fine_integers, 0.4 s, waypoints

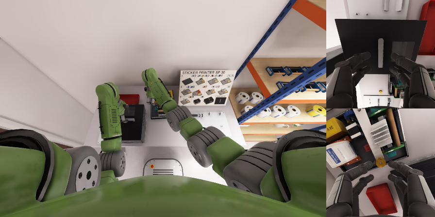R 576 78 124, 0 0 -100, -96 30 0, 34, tips 18 -25 146, 18 25 146, -18 26 147, -18 -25 147. L 413 255 183, 0 0 -100, 100 0 0, 46, tips 18 31 147, 18 -31 146, -18 -31 147, -18 31 146. Base. Head 0 60. Camera 101 2 827, 50 0 -87, 0 -100 0
57587,7787,12393,18623,-25248,44,3438,1844,-2513,14630,1842,2525,14649,-1842,2557,14679,-1842,-2526,14696,41303,25470,18256,22178,22241,-34,4570,1848,3073,14657,1842,-3097,14629,-1842,-3104,14679,-1842,3086,14636,0,0,0,16,10478

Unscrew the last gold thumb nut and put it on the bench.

57337,7710,10731,18643,-25277,-68,3397,1844,-2521,14629,1842,2480,14642,-1842,2564,14674,-1842,-2515,14700,41291,25464,18263,22184,22246,-5,4655,1848,3088,14659,1842,-3186,14604,-1842,-3166,14646,-1842,3120,14612,-9,8,0,11,10476
